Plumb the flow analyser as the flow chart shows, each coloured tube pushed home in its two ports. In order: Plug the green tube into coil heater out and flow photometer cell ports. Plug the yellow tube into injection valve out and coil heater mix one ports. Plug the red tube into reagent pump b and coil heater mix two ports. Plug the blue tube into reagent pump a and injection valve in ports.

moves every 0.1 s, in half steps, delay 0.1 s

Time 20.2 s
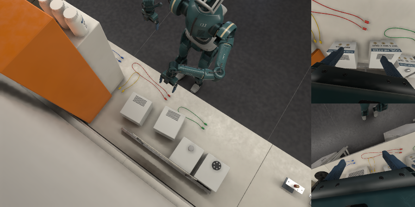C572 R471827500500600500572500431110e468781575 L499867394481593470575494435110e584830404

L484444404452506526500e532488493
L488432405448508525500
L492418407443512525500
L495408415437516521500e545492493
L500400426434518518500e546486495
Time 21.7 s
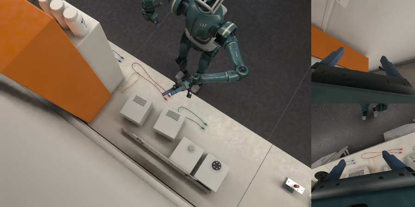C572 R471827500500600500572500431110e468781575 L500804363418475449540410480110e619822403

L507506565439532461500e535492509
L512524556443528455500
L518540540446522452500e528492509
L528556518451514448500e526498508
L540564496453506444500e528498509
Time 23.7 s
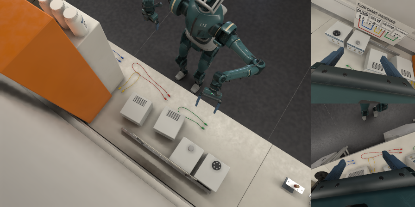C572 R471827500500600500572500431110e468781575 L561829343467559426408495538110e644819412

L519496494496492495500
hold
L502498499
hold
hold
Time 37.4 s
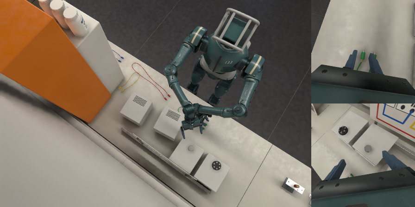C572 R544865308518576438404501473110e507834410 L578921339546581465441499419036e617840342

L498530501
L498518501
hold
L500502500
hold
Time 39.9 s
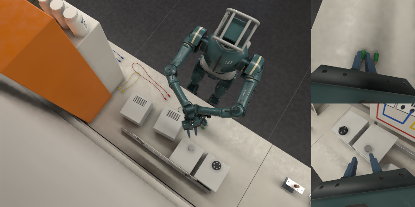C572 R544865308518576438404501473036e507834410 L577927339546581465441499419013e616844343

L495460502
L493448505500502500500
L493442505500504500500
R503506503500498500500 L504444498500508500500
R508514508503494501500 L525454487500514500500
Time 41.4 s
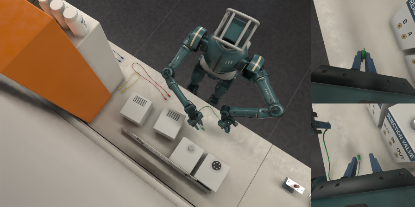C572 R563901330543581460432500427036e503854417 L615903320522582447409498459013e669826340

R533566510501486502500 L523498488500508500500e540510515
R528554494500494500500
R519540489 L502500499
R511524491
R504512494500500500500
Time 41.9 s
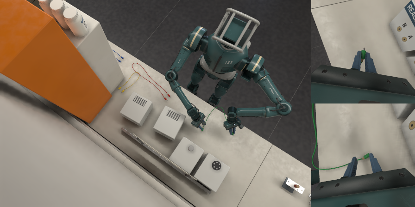C572 R571917332546582467441501419036e509862415 L621902317518582445406498467013e679828344

R501504497
hold
hold
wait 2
R501498497500506500500
R501498493500514500500
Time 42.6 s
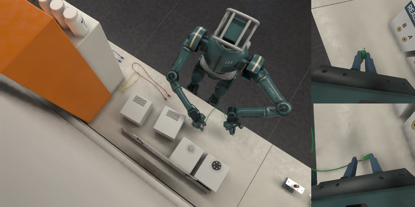C572 R571919332546582467441501419036e511863415 L621902317518582445406498466013e679828344

R503500488500524500500
R505500482500536500500
R506498480500546500500
R506498478500552500500
R503500483500554500500
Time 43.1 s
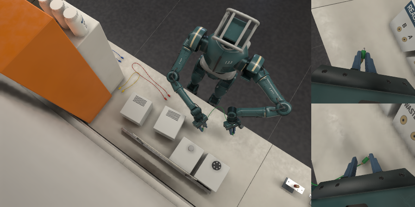C572 R572919328536582456422501438036e512862413 L621902317518582445406498466013e679828344

R501500487500554500500
R498500495500554500500
R496502500500556500500
R494502507500556500500
R494500511500554500500
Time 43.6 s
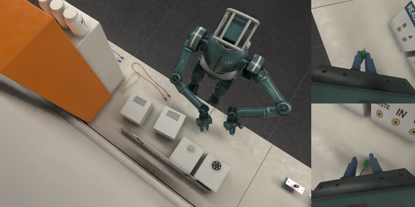C572 R573919325510582444401500484036e518863411 L621902317518582445406498466013e679828344

R493500514500548500500
R495502513500542500500
R496502511500530500500
R499502507500518500500
hold
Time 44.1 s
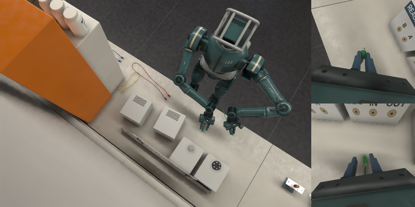C572 R572919328487582445403501524036e524866409 L621902317518582445406498466013e679828344

R498500501500502500500
hold
R500500500
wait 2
R500510500
R498522501501500502500
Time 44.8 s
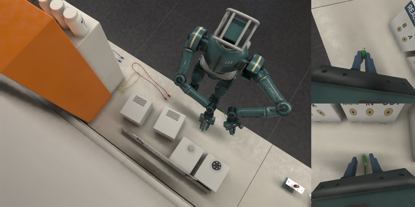C572 R571919329485582445404501528036e525866409 L621902317518582445406498466013e679828344

R498534501
R500538500
R500530500
R500516500
R500506500
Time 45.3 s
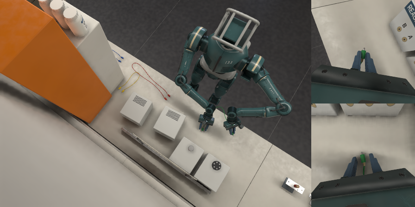C572 R571927329484582445404500528036e526869410 L621902317518582445406498466013e679828344

hold
hold
R500500500500498500464
hold
R498500501
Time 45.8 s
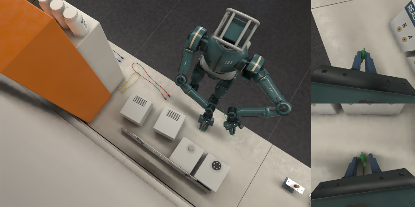C572 R571928329484582445404500527029e527870410 L621902317518582445406498466013e679828344

hold
R500500500
hold
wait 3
R500494500
R500482500
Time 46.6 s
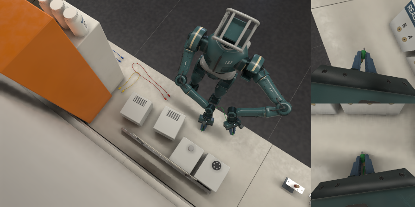C572 R571928329484582445404500527012e526869410 L621902317518582445406498466013e679828344

R500466504
R500450511
R494434522500502500500
R484426533 L498500501
R464426547500502500500 L490498507500504500500
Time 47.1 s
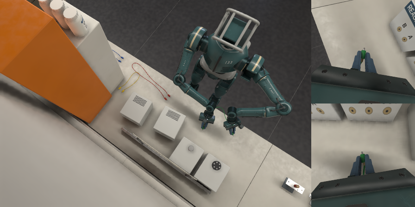C572 R571917331484582445404500527012e522866410 L621902317518582445406498466013e679828344

R446430557500504500500 L477494517500506500500
R432436559e425468533 L456488530499510498500
R423438558502504499500 L435484542499516498500
R418440558502506499500 L417482550500520500500
R417442559500506500500 L406480555500522500500e410484479
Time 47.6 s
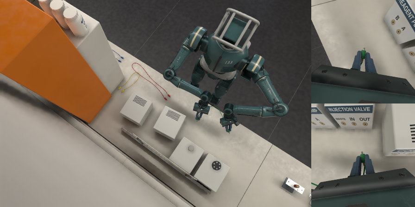C572 R556898345483582445405500530012e503858418 L611900323514581444403499474013e672827341

R413446560501506502500 L402478556500522500500e407482482
R409454562503506501500 L405478557500522500500e404486490
R405468562502506499500 L404480560501522502500e404490496
R403482563500506500500 L402480561501524502500e401490504
R399494564500506500500 L401480563500524500500
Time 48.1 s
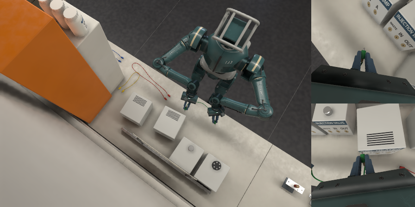C572 R532885362480582446406500535012e484851437 L586894338502581442400499494013e646823337

R398500565500506500500 L403478563500522500500
R398504567500506500500 L403478563500522500500
R402504570500506500500 L404480564500522500500e410490529
R403500572500506500500 L407480567500522500500e411486537
R403496572500506500500 L410478568501522502500
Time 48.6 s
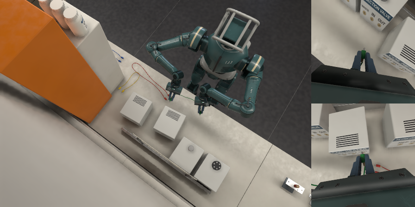C572 R505885380478582447408500540012e473848469 L559889355491581443401499515013e620821342

R402492570502506499500 L410480568501522502500
R403488567502506499500 L408480569500522500500
R402486570500506500500 L407480572500524500500
R404486571 L410482573501522502500
R409490566501504502500 L415488564501520502500
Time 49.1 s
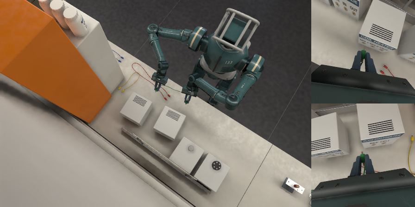C572 R478882398475582449411501545012e476839500 L534883374479582446407500536013e598820354

R416500557500506500500 L422500552498518501500
R430524540500506500500 L439526531499514503500
R448548521 L459552512501510502500
R468574497 L478576490
R481590482 L488588477
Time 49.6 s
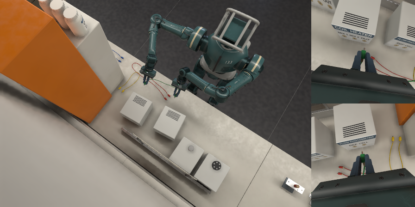C572 R458886411473582450412501548012e482833513 L516887386471581449413499549013e586825366

R487594475 L490588472
R486586473 L488578473
R485572472e484526459 L486566473
R487558471 L485556472
R486544473 L487546475
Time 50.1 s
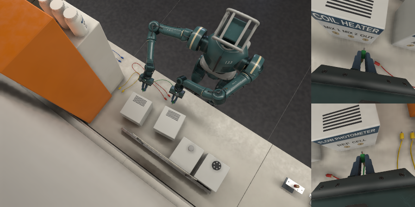C572 R453909405473582450412501548012e477841503 L512909379471581450413499549013e585837367

R489538481 L489536481
R492526486 L493524488
R495516489 L494516492
hold
hold
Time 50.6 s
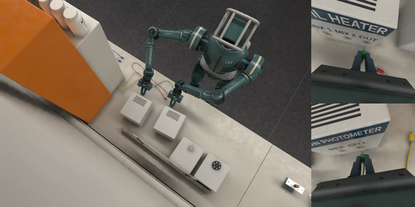C572 R450918400473582450412500548012e476846496 L509918374471581450413499549013e584843368

hold
hold
hold
R498500496500502500500 L498498496
R499498492 L495496493
R499498487500502500500 L491494491498502501500
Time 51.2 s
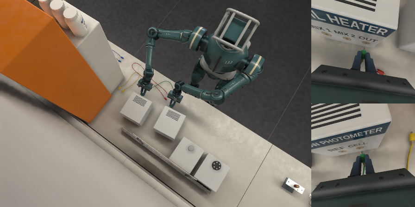C572 R450918399472582450413500549012e476846496 L509918374471581450413499549013e584843368

R496498486498502501500 L491494489
R494498487498502501500 L491498489
R495500489 L493500490
R494500487 L493500490
R492498486 L494500487
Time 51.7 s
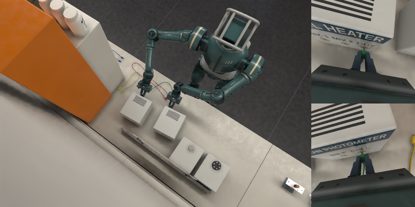C572 R450918396472582450413501550012e475847493 L507917371470581450413499550013e584843368

R490498483 L492498486
R487498482 L490498483
R487498480 L487498482
R488498483 L487498482
R488498483 L490500483
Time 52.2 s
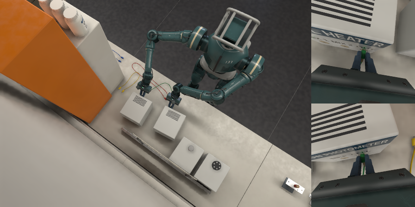C572 R449918394472583451413500550012e475848491 L506917369471582450413499550013e584843368

hold
R490498487 L493500490
R494498492 L495498493
R496498495 L497498499e498490501
R499498498 L499498503
hold
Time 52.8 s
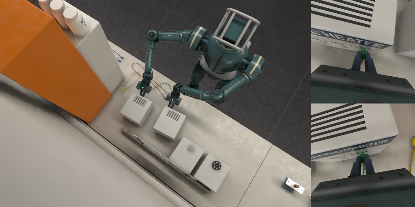C572 R449918394472582451413500550012e475848491 L506917369471581450413499550013e584843368

R499498498
hold
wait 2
R499498498500500500516 L501498502500500500515
hold
hold
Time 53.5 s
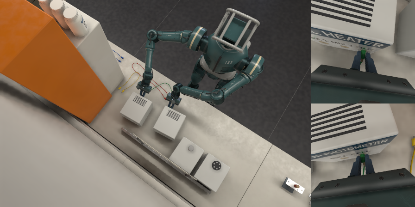C572 R449918394472582450413501550017e475848492 L506917369470581450413499550019e584842369

hold
R502500504 L500498500
R502494505 L502492504
R505484511 L507484510
R509474516 L510474517
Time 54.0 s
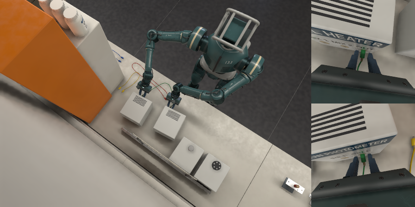C572 R449917395472582450413500550028e475848492 L506916370470581450413499550028e584842368

R512462523 L516460526
R515450533 L523446532
R512448547 L535442526500500500500
R504458559502502499500 L550444509
R490474572505504496500 L563450485498500501500
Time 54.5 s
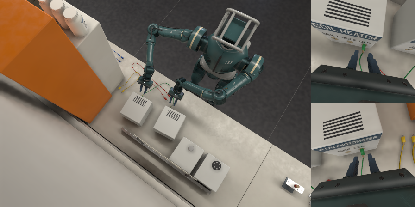C572 R452907403471582450413500550028e477841502 L512904376470581449413499550028e586834365

R475492587507504495500 L579458461
R463506599508504494500 L589464443e578458435
R455512605508506494500 L594470435498500501500e590460436
R452512604509506496500 L593472433e597464442
R455514605509506496500 L593472433e601468451
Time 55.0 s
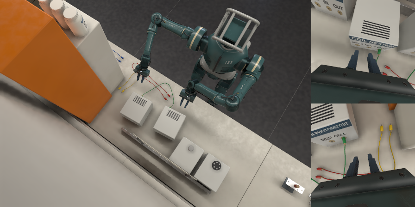C572 R444904427473586456416501554028e484832517 L533893366469580449414498550028e604823350

R459514601508506494500 L593474433e608474457
R460514592508506494500 L593476433497498499500e610474467
R464522573507504495500 L592474431
R468534547505504498500 L593472433498500501500
R474542520 L593472433
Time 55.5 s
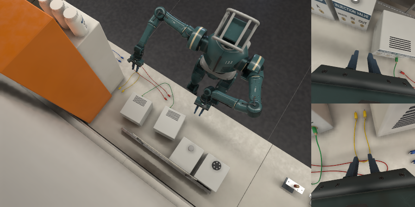C572 R433909452475590464419501558028e489826524 L558886348469579447413499550028e633815339

R482544499502502499500 L595474432e632494507
R489536490 L593474433498498501500e631494519
R493524490 L592472435
R496514495 L592470435497500499500
L594470435497500499500
